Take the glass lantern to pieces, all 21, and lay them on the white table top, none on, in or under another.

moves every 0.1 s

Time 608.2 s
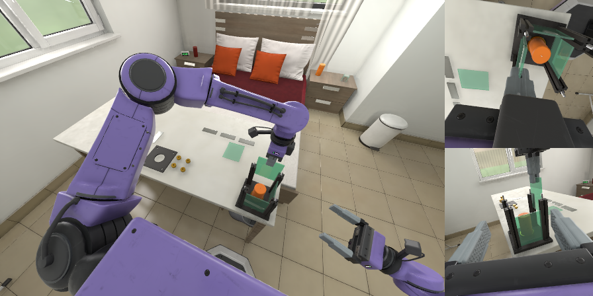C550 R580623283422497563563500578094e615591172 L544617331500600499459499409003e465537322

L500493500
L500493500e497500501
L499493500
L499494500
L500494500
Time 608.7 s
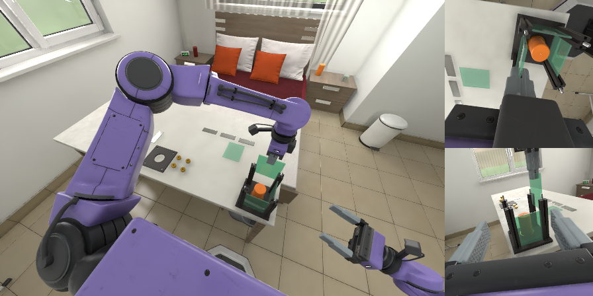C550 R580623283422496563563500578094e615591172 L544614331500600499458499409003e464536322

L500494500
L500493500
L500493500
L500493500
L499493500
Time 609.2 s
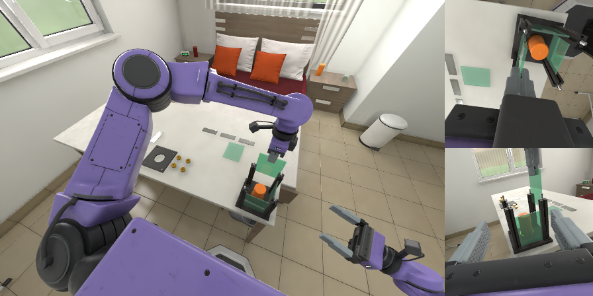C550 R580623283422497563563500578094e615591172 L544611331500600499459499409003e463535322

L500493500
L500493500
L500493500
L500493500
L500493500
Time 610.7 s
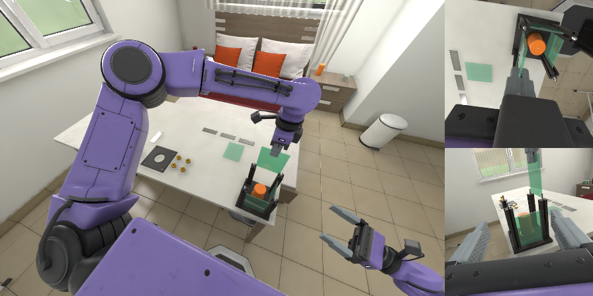C550 R580623283422497563563500578094e615591172 L544602331500600499459499409003e463531319

hold
hold
L500493500
L499486501
L494475506502500499500e490493497
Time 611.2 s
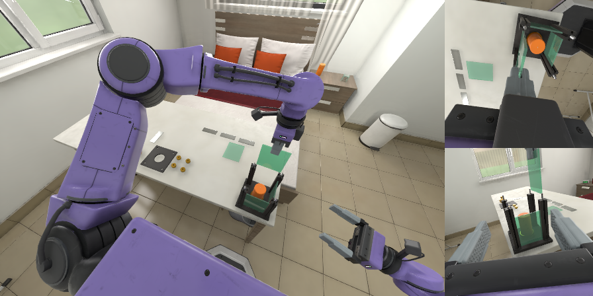C550 R580623283422497563563500578094e615591172 L544600331500600499459500409003e462530319

L486470513505499498500
L476476524508499497500
L468488532511499496500
L464497539512499495500e458499504
L464499542513499494500e456503505
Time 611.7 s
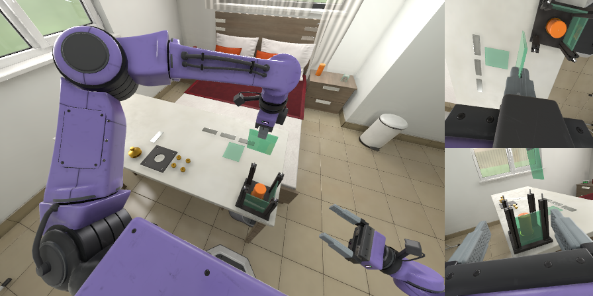C550 R580623283422496563563500578094e615591172 L532592344506599514460516410003e449526318

L463500542514499494500e456505504
L462501541514499495500e456507501
L462503540514499495500e457510500
L462506540513499495500
L462514538513499495500
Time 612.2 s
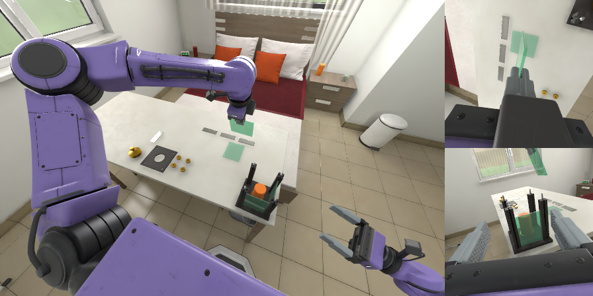C550 R580623283422497563563500578094e615591172 L515593363514593535464538415003e429530319

L463522535512499495500
L467530530511499496500e466524502
L470536526510499496500
L474540524510499496500
L475541524509499496500
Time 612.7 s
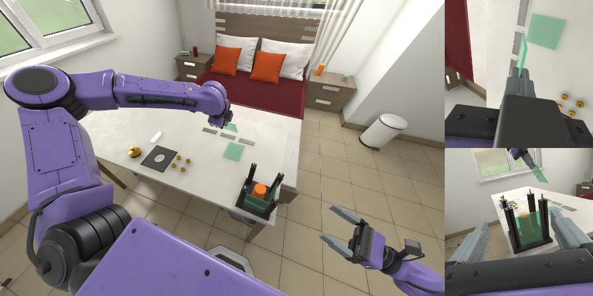C550 R580623283422497563563500578094e615591172 L501608376520584550468554422003e414541320

L475540523509499496500
L474539522509499496500
L473537524510500496500e480529499
L474537525510500496500e482530499
L477541523509499497500e487530501
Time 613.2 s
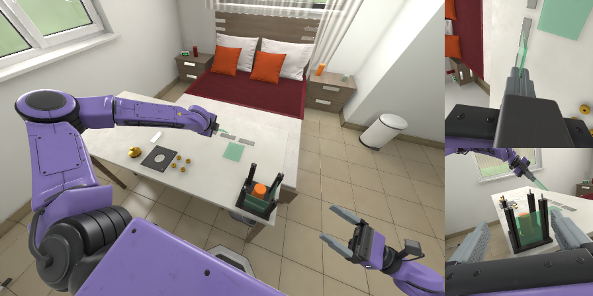C550 R580623283422497563563500578094e615591172 L490626387524575562472567431003e406553320

L481546518507499497500e496526504
L487550511e501522506
L492549506502500499500
L496538502
L499525500501500500500
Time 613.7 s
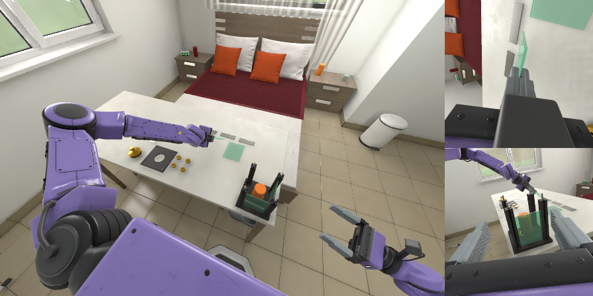C550 R580623283422497563563500578094e615591172 L485645391526571566474570434003e406563322

L501513499
hold
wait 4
L499500500
L499501501
L499502501
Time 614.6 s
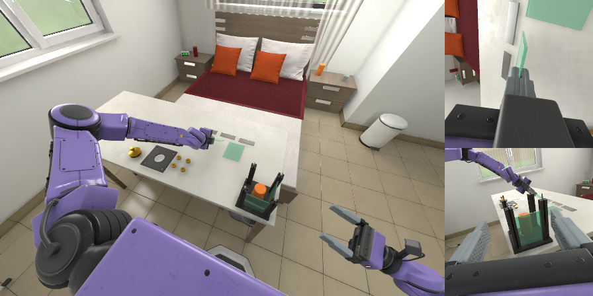C550 R580623283422497563563500578094e615591172 L485648391525571566474571434003e407564323

hold
L501502500
L501502500
L501502500
L500502500
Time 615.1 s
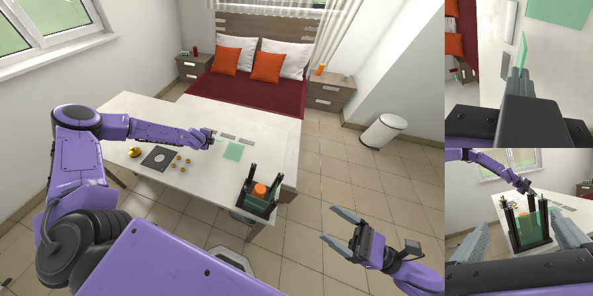C550 R580623283422497563563500578094e615591172 L485649391525571566474571434003e408565324

L500502500
L500503500
L501503499
L501503499
L500502499
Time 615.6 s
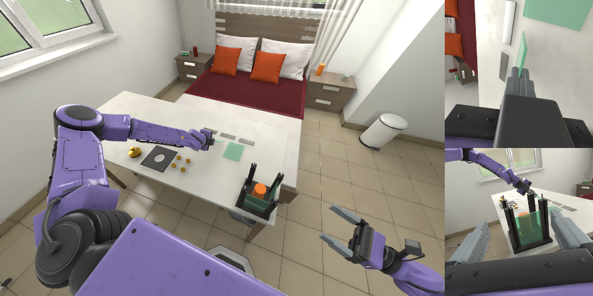C550 R580623283422497563563500578094e615591172 L485651391525571566474571434003e408565324

L500502500
L500502500
L500503500
L500503500
hold
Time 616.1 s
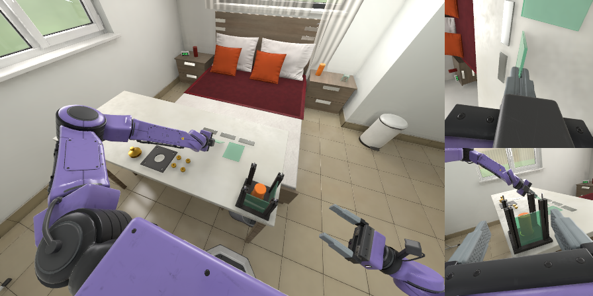C550 R580623283422497563563500578094e615591172 L485652391526571566474571434003e409566324

L500499500
L500499500500500500500
hold
hold
hold
hold
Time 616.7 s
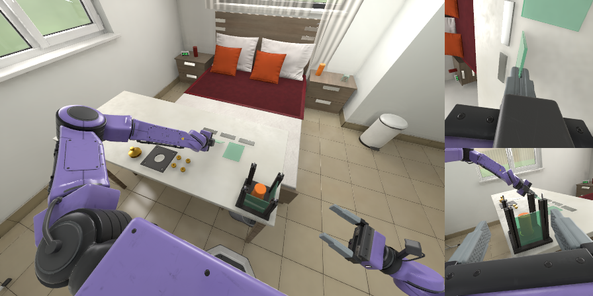C550 R580623283422497563563500578094e615591172 L485652391526571566474571434003e409566324

L500500500500500500515
L500500500500500500511
L500500500500500500508
hold
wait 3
L499500499
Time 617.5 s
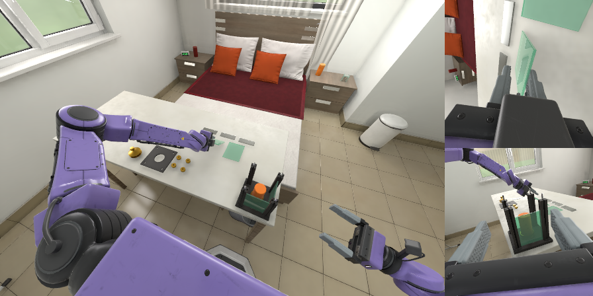C550 R580623283422497563563500578094e615591172 L485652391526571566474571434026e409566324

L499501499
L499502498
L499504497
L499505497
L499505496
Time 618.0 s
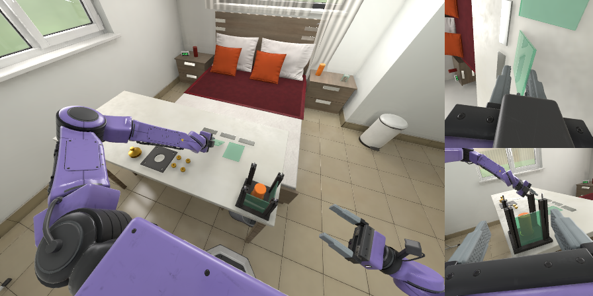C550 R580623283422497563563500578094e615591172 L485653390526571566474571434026e408566324

L499505496
L499505496
L499505497
L500505497
L499506497
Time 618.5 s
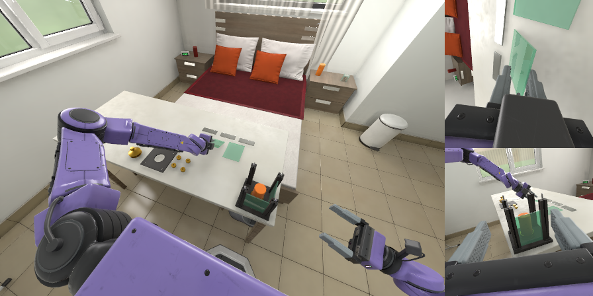C550 R580623283422497563563500578094e615591172 L484656389526571566474571434026e408568324

L499506497
L499506497
L500505497
L499505497
L499505497
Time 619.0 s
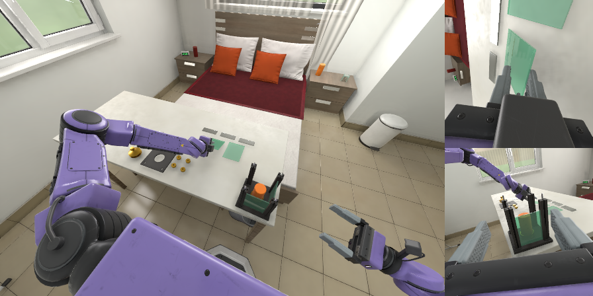C550 R580623283422497563563500578094e615591172 L484658387526571566474571434026e408569324

L498506497
L499506497
L499506498
L500505498
L500506498
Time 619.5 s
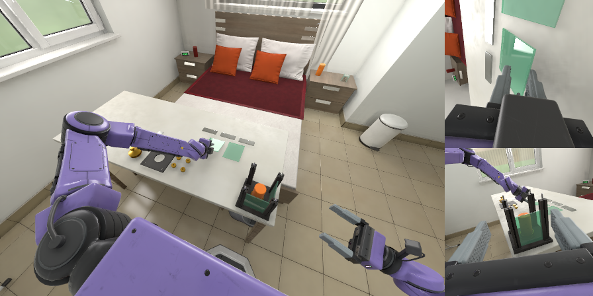C550 R580623283422497563563500578094e615591172 L484661386526571566474571434026e408570325

L499506498
L499506498
L499505498
L499505498
L499505499
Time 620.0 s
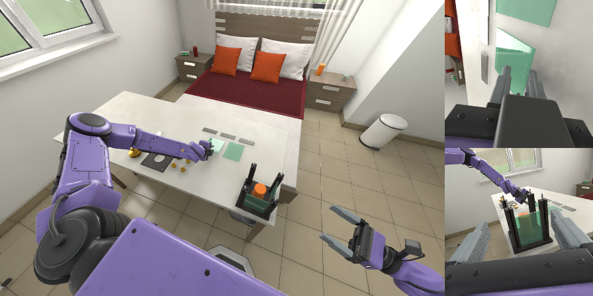C550 R580623283422497563563500578094e615591172 L483664385526571566474571434026e409572325

L499504499
L500503500
L500501500
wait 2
L500500499
L499501498
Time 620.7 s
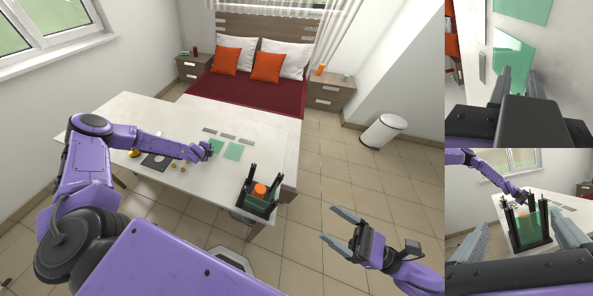C550 R580623283422497563563500578094e615591172 L483665385526571566474571434026e409572325

L499500496
L498500495
L498499494
L498500494
L498500493
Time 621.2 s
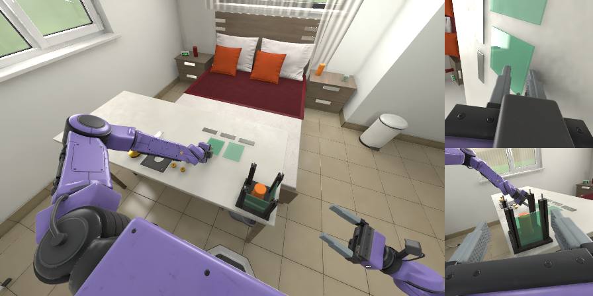C550 R580623283422497563563500578094e615591172 L482665383526571566474571434026e408573324

L497500493
L497500494
L497500495
L497500494
L497500493
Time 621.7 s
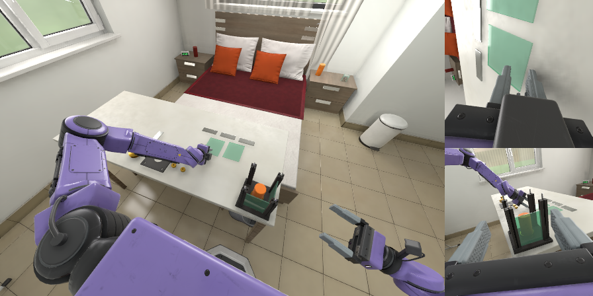C550 R580623283422497563563500578094e615591172 L481665380526571566474571434026e406573323

L497500494
L497500495
L498500496
hold
hold
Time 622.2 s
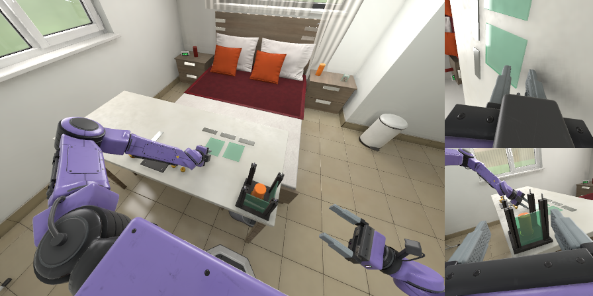C550 R580623283422497563563500578094e615591172 L480665378526571566474571434026e404573322

hold
Re502494503 L500493500e500494500
L500484499
L501470498
L503460494498500501500
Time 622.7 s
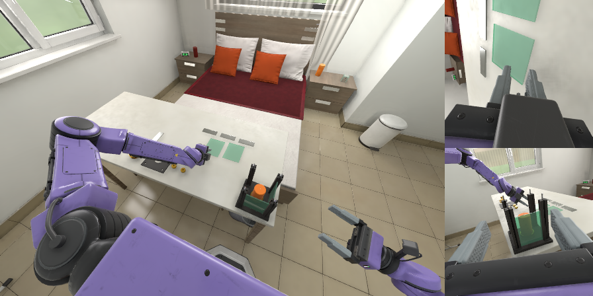C550 R580624283422496563563500578094e616591173 L480660377525571566474571434026e403572321

L509453486494500502500
L515452476490500504500
L522454469487501505500
L526457465485501507500
L528458464484502507500e521469507
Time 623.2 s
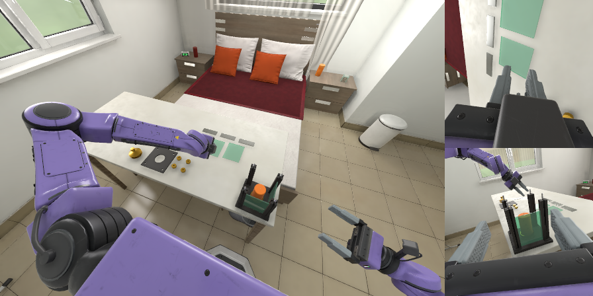C550 R580624283422496563563500578094e616591173 L487641368522581555471559425026e402560319

L529458463484501507500e524467507
L529458461483501507500e526466506
L528460460484501507497e530465505
L530467457484502507500e534467505
L532476454485502506500e538471505
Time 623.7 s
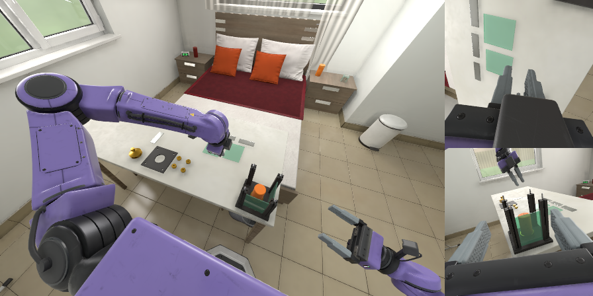C550 R580624283422496563563500578094e616591173 L500623350513593534464536414023e413545321

L535485450486501506500e542475506
L536491448488501505500e546479505
L538495448489501504500e548482504
L538497449489501504500e549486503
L539498449489500504500e551490502
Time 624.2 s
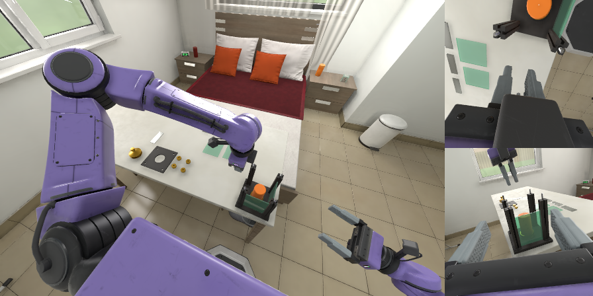C550 R580624283422496563563500578094e616591173 L518618326505599514460515410023e434535323

L539500448489501504500e552493500
L538507450490501504500e551499500
L534516455491501503500
L525530467493500502500
L515541480
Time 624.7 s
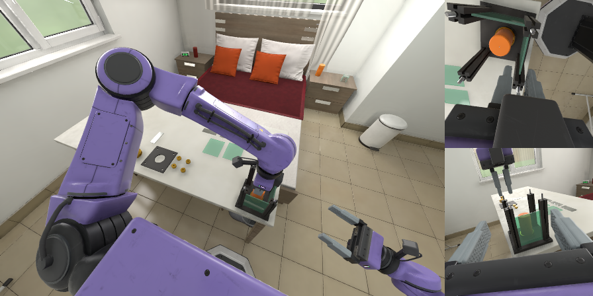C550 R580624283422496563563500578094e616591173 L532625307500600502459501409023e456535324

L507540490498500500500e520520507
L503530495
L501517497
hold
L500502499
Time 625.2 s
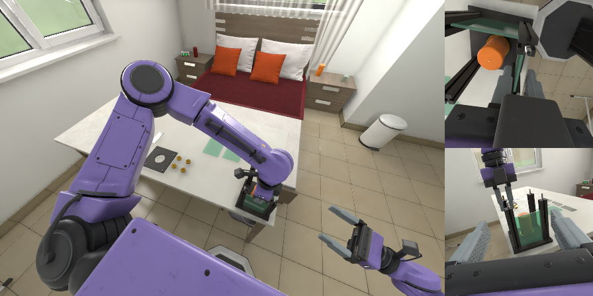C550 R580624283422497563563500578094e616591173 L533635305500600500459500409023e462541325

hold
hold
L500502501
L500504501500500500497
L499507500
L499509500
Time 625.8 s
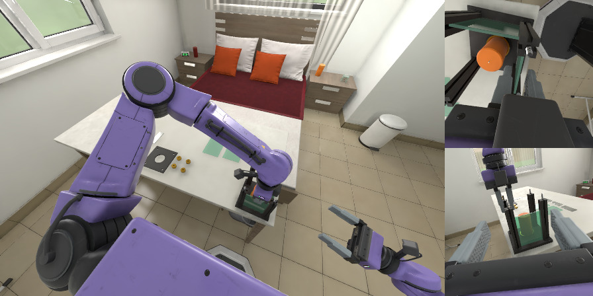C550 R580624283422497563563500578094e616591173 L533637305500600500459500409023e462541326

L499512500
L499513501500500500495
L499513502
L499512501
L500509501
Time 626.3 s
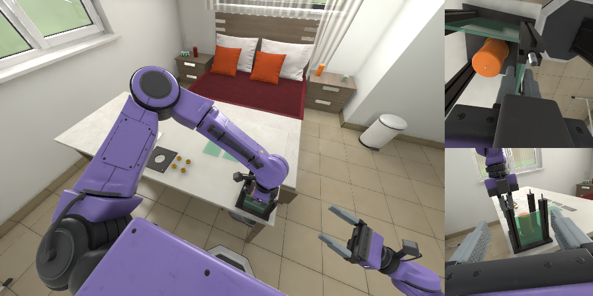C550 R580624283422497563563500578094e616591173 L533642306500600500459500409015e464544326

L500507500
hold
hold
hold
L499500500499500500495
hold
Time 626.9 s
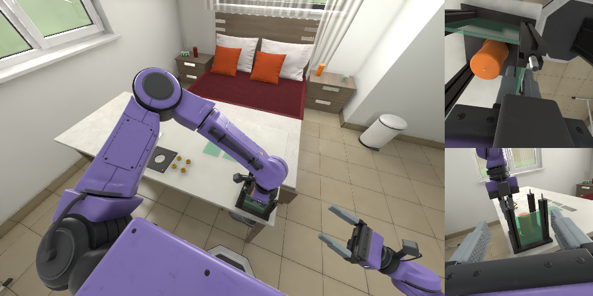C550 R580624283422496563563500578094e616591173 L533644306500600500459500409015e464545326

L500500500500500500496
L500500500500500500497
L500500500500500500497
hold
L500500501500500500497
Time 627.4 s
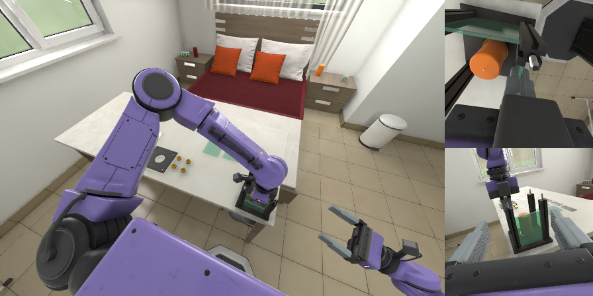C550 R580624283422496563563500578094e616591173 L533644306500600500459500409003e464545327

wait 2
L500499500500500500504
L500498500
L500496500e497501501
L500494500
L500494500
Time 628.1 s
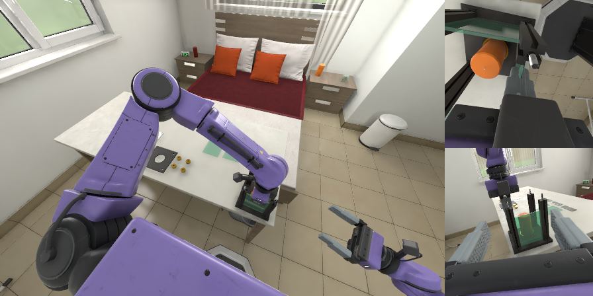C550 R580624283422497563563500578094e616591173 L533643306500600500459500409003e464545327

L500493500
L500493500
L500493500
L499493500
L499493499
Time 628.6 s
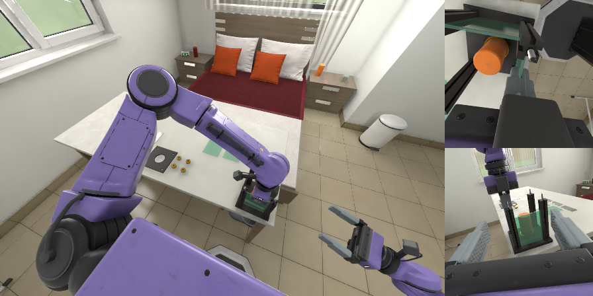C550 R580624283422496563563500578094e616591173 L533640306500600500459500409003e463543326

L499492499
L499493499
L499493500
L499493500
L500492500
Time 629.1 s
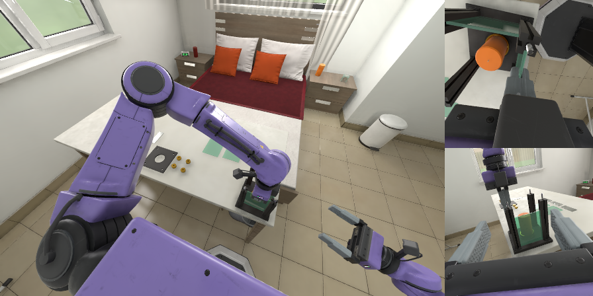C550 R580624283422496563563500578094e616591173 L533637305500600500459500409003e461541326

L500492500
L501492501
L501493501
L500493501
L500493501
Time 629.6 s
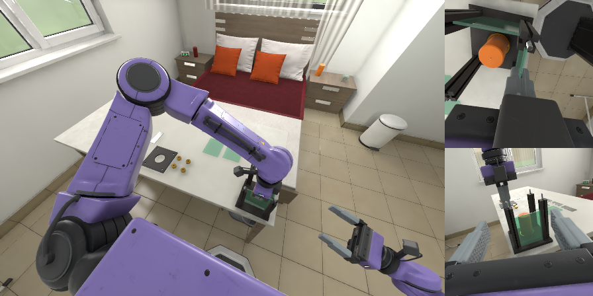C550 R580624283422496563563500578094e616591173 L533633306500600500459500409003e461540325

L500492501
L500492500
L499493500
L499494500e496500501
L499494500
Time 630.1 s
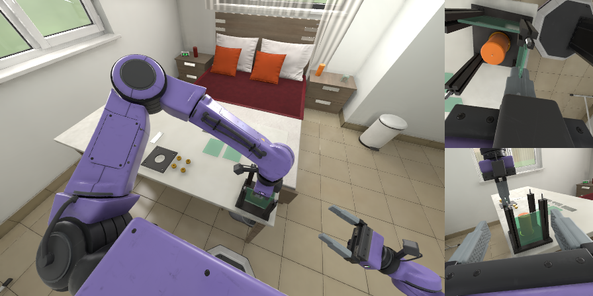C550 R580624283422496563563500578094e616591173 L533630306500600500459500409003e459538325

L499493500
L499493500
L499493500
L499493500
L499492500
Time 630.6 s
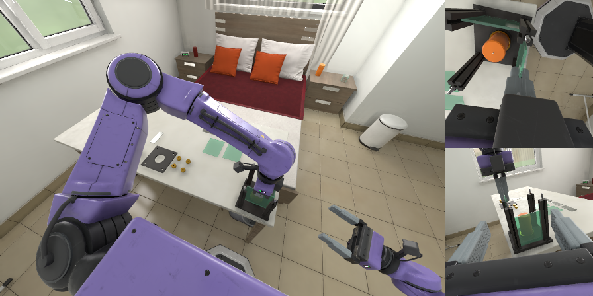C550 R580624283422496563563500578094e616591173 L532628306500600500459500409003e458537324

L500492500
L500493500
L500493500
L500493500
L500493500
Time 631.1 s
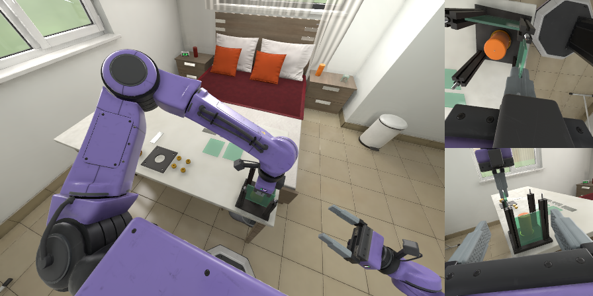C550 R580624283422496563563500578094e616591173 L532624306500600500459500409003e457536324

L500493500
L500493499
L500493499
L500493500
L500494500
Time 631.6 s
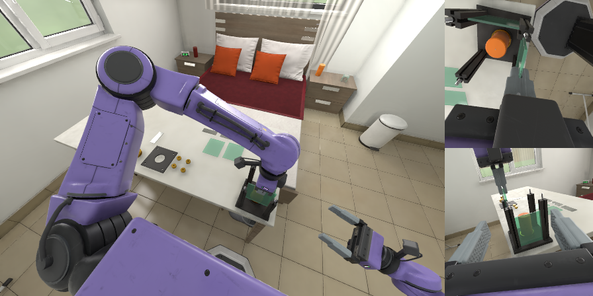C550 R580624283422496563563500578094e616591173 L533621305500600500459500409003e457534323

L500494500
L500493500
L500493500
L500493500
L500493499
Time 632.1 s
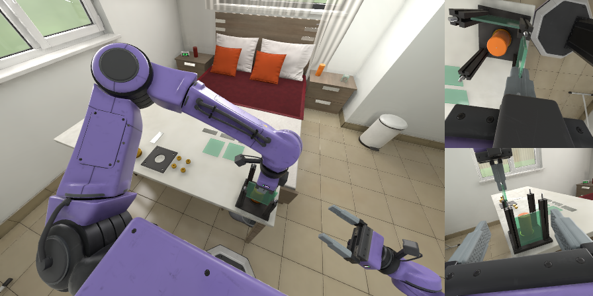C550 R580624283422496563563500578094e616591173 L533618305500600500459500409003e456533322

L500492500
L500492500
L500493500e497500501
L500493499
L500493500
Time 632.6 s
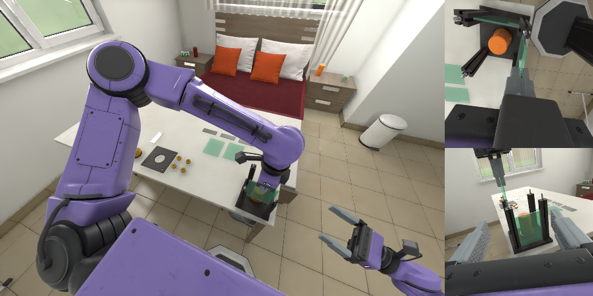C550 R580624283422496563563500578094e616591173 L533615305500600500459500409003e455532322

L500493500
L500493500
L500492500
L500492500
L500492500
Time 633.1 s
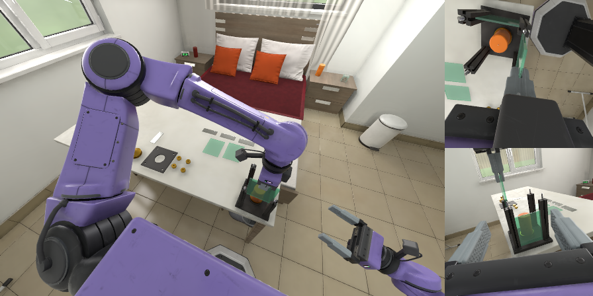C550 R580624283422496563563500578094e616591173 L533612305500600500459500409003e454531321

L500493500
L499493499
L499493499
L499493499
L500493500
